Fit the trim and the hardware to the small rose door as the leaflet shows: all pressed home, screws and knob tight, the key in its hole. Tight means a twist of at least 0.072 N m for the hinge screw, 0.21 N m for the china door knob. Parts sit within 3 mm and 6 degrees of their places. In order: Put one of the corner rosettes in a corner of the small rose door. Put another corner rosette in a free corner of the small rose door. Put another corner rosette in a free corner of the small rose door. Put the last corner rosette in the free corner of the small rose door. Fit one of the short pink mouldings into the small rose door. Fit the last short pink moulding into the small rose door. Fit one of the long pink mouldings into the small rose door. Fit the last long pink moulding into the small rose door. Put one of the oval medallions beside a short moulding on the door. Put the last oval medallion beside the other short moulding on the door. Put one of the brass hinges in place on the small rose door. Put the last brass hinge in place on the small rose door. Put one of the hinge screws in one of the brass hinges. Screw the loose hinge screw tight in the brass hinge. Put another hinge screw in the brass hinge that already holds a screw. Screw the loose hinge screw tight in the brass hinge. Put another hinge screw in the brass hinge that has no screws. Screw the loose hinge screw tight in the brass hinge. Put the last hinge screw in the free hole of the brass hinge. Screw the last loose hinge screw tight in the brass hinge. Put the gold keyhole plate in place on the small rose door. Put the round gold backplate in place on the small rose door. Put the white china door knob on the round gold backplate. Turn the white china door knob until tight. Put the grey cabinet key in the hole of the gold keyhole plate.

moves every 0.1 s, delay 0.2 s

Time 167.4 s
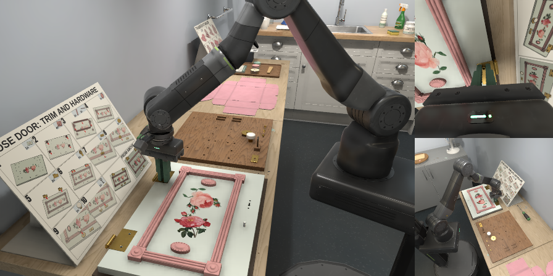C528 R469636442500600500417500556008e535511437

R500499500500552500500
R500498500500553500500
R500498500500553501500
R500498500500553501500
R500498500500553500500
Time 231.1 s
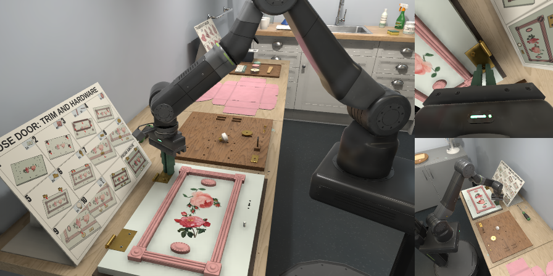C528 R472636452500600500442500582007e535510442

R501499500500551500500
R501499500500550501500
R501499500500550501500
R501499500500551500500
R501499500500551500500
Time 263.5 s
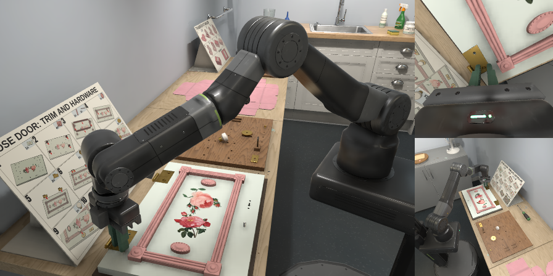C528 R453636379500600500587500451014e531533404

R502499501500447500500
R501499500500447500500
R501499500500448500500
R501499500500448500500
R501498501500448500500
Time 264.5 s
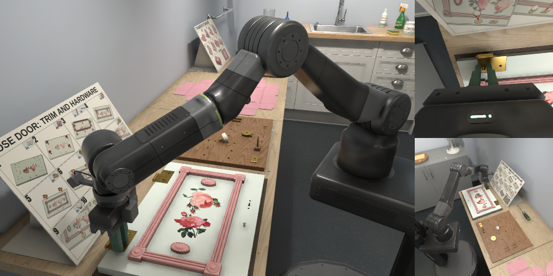C528 R454636379500600500506500600014e531533404

R501499501500448500500
R501499500500447500500
R501499500500447500500
R501499500500448500500
R501499501500448500500
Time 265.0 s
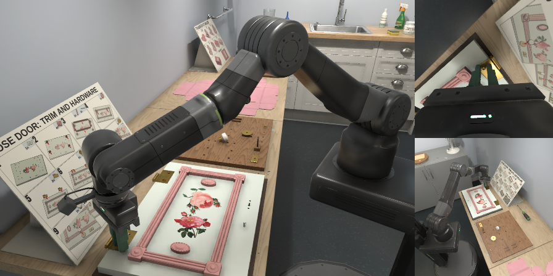C528 R453636379500600500418500558014e531533404

R501499501500448500500
R501499500500448500500
R501499500500447500500
R501499500500447500500
R501499501500448500500
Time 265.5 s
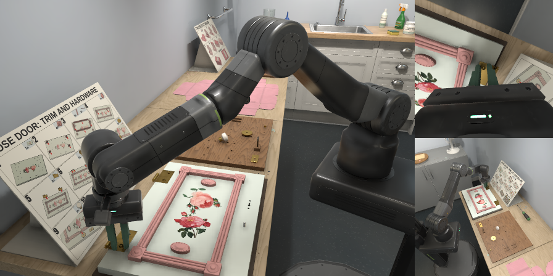C528 R453636379500600500407500462014e531533404

R502499501500448500500
R502499501499447500500
R501499500499447500500
R501499500500451501486
R501499500500467501500
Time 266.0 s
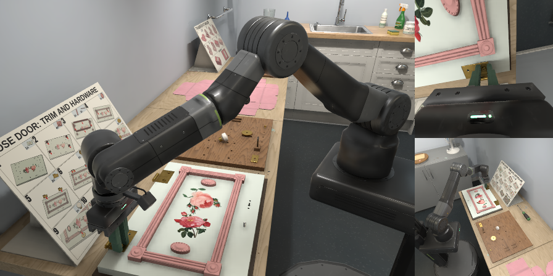C528 R454636379501600500484500401014e531533405

R501498500500489500500
R501498500500518500500
R501498500500541500500
R501498500500551500500
R501498501500553501500
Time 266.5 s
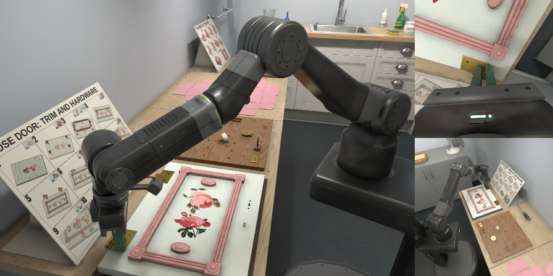C528 R454636379500600500501500400008e531533404

R500498501500553501500
R501498501500553500500
R501498501500553500500
R501498500500552500500
R501498500500552500500
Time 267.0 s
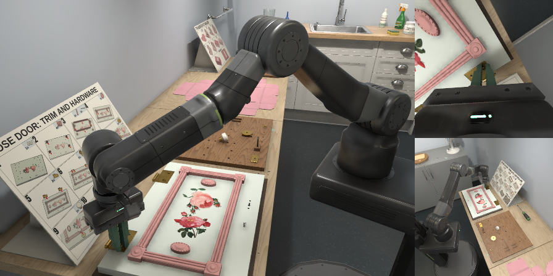C528 R454636379500600500416500446008e531532404

R501498501500553500500
R501498501500553500500
R501498501500553500500
R501498501500553500500
R501498501500553500500
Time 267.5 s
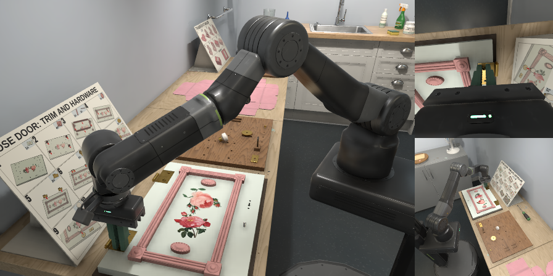C528 R454636379500600500410500543008e531532404

R501498501500552500500
R501498501500552500500
R501498501500553500500
R501498500500553500500
R501498500500553500500
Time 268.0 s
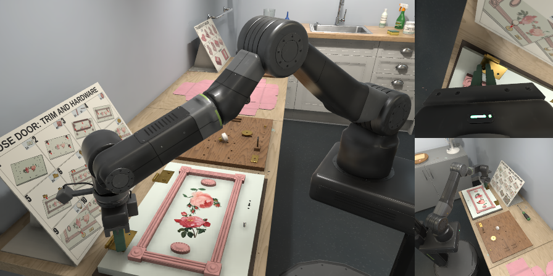C528 R454636379500600500489500599008e531533404

R501498501500553500500
R501498501500553500500
R501498501500553500500
R501498501500553500500
R501498501500553500500
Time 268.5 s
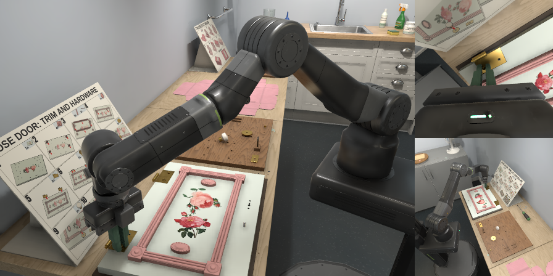C528 R454636379500600500579500562008e531533404

R501498500500553500500
R501498500500553500500
R501498500500553500500
R501498501500549500514
R501498501500533500506
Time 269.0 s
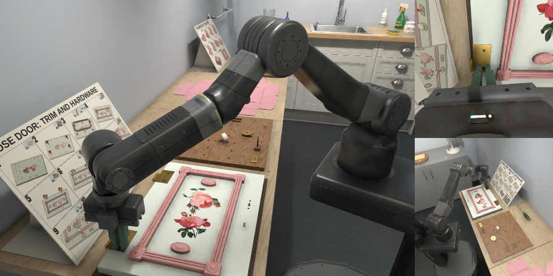C528 R454636379500600500594500465008e531533404

R501498501500516500500
hold
R501499500500501500500
hold
hold
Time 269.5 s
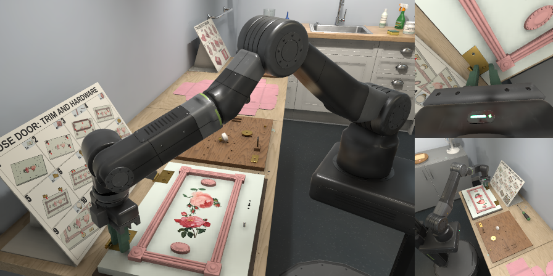C528 R453635379500600500571500430018e531533405

hold
hold
R501499501500478500500
R501499501500455500500
R501499500500448500500
R502499500500447500500
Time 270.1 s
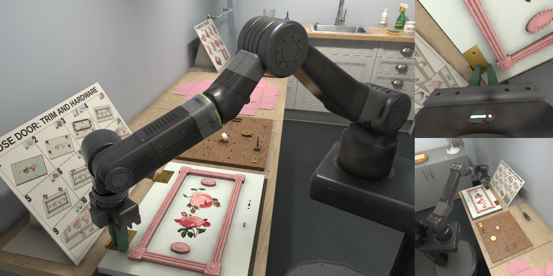C528 R453636379500600500586500449014e531533404

R502499500500447500500
R501499500500447500500
R501499500500447500500
R501499501500448500500
R501499501500448500500
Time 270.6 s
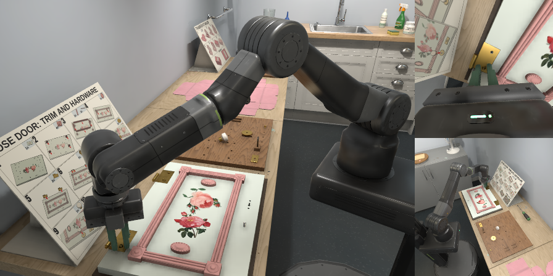C528 R454636379500600500589500546014e531533404

R501499501500447500500
R501499500500447500500
R501499500500447500500
R501499500500447500500
R501499500500448500500
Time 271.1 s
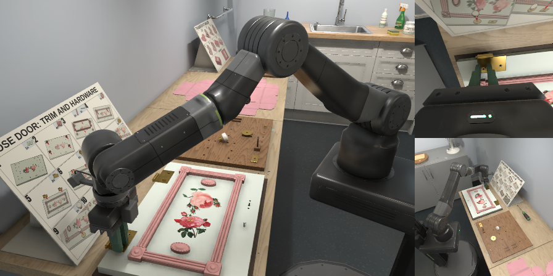C528 R454636379500600500508500600014e531533404

R501499500500448500500
R501499501500447500500
R501499501500447500500
R501498500500448500500
R501499500500448500500
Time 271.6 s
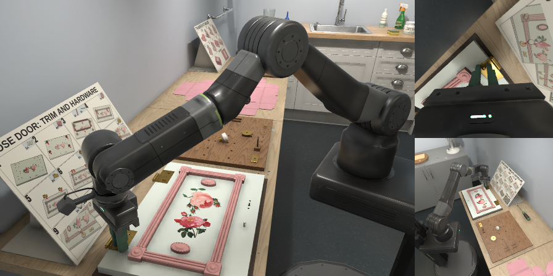C528 R453636379500600500419500559014e531533404

R501499500500447500500
R501499501500447500500
R501499501500447500500
R502499500500447500500
R502499500500448500500
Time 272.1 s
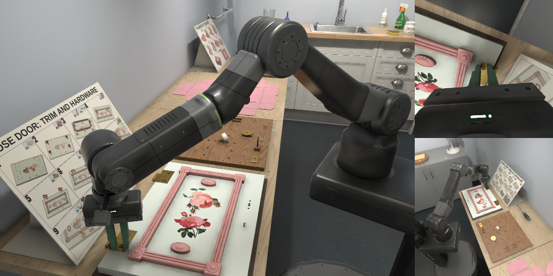C528 R453636379500600500407500462014e531533404

R501499500499448501500
R501499501499447500500
R501499501500447500500
R501499500500451501486
R501499500500467500500
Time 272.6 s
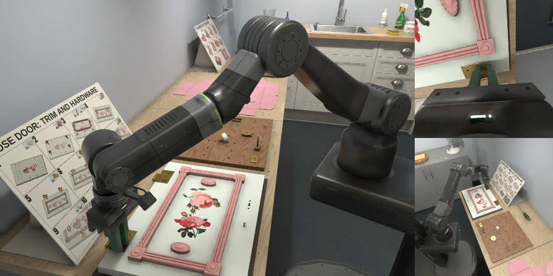C528 R454636379501600500483500401014e531533404

R501498500500488500500
R501499500500517500500
R501499501500541500500
R501499500500551500500
R501499500500553500500
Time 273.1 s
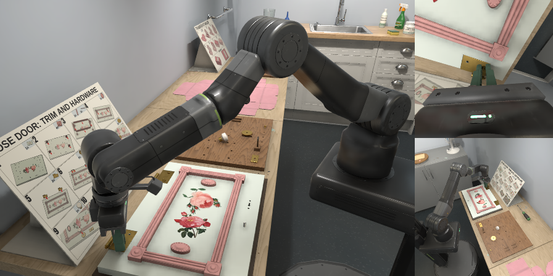C528 R453636379500600500502500400008e531533404

R501499500500553500500
R501499500500552500500
R501499500500552500500
R501499500500552500500
R501499500500552500500
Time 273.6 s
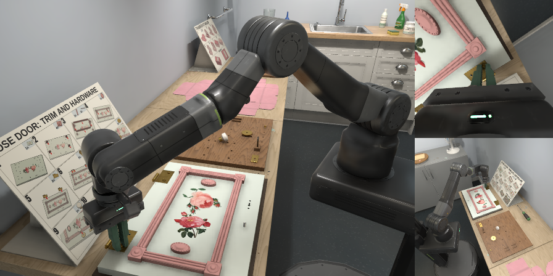C528 R454636379500600500416500445008e531533405

R501499500500553500500
R501499500500553500500
R501499500500552500500
R500499500500552500500
R500499500500552500500
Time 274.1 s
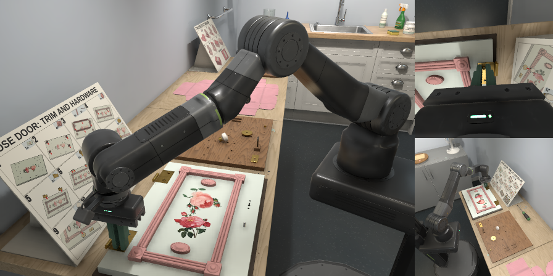C528 R454636379500600500409500542008e531532404

R500499500500552500500
R500499500500553500500
R500499500500553501500
R500499500500552501500
R500499500500552500500
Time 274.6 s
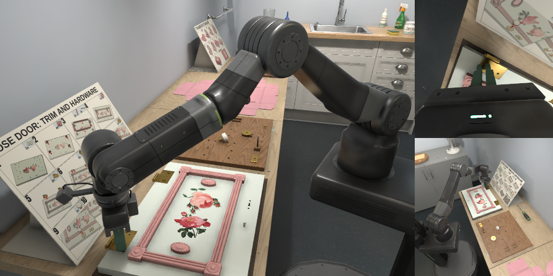C528 R454636379501600500487500599008e531533404

R500499500500552500500
R500499501500553501500
R500499501500553501500
R500499501500552501500
R500499501500552500500
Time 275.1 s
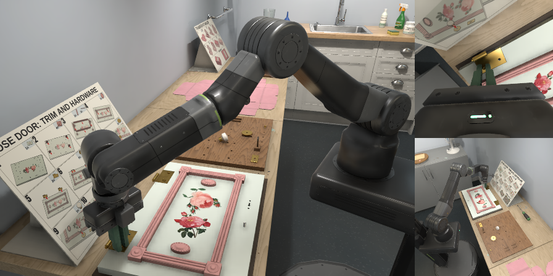C528 R454636379500600500577500563008e531533404

R501499501500552500500
R501499501500552501500
R501499501500553501500
R501499501500550500514
R501499501500533500506
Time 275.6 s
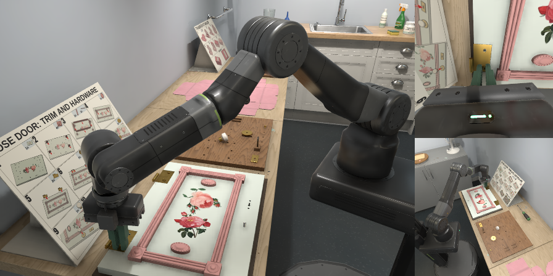C528 R454636379500600500595500469008e531532404

R501499501500515500500
hold
hold
hold
hold
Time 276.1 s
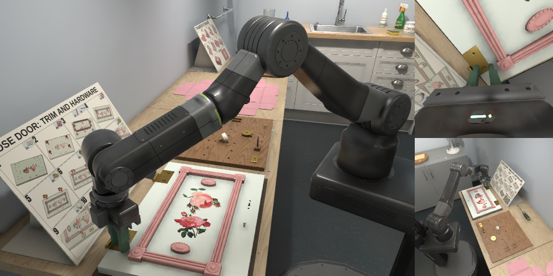C528 R453636379500600500574499432014e531533405

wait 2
R501499500500478500500
R501499500500456500500
R501499500500448500500
R501499501500448500500
R502499501500448500500
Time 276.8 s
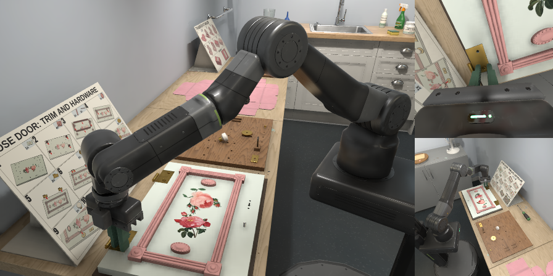C528 R453636379500600500595500470014e531533404

R502499500500448500500
R501499500500447500500
R501499500500447500500
R501499501500448500500
R501499501500448500500
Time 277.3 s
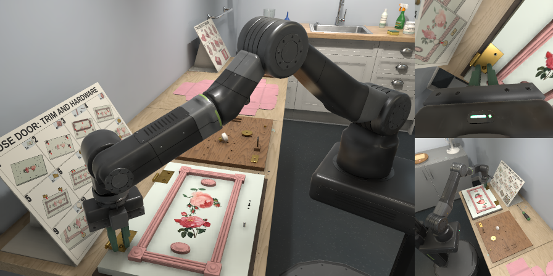C528 R454636379500600500576499565014e531533404

R501499500499448500500
R501499500499448500500
R501499501500448500500
R501499500500448501500
R501499500500447501500
